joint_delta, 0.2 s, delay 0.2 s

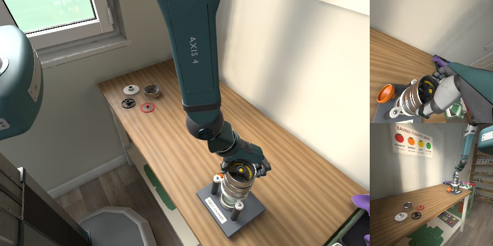R joints 26 61 110 -28 0, 536 -218 202, 0 0 -100, 89 -45 0, 75, tips 15 2 125, 21 92 125, 4 92 125. Torso joints 938. Camera 259 -436 718, 30 62 -72, 90 -43 0

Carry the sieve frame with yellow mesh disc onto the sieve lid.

R499495503502500485t501519500i500488500m500494500
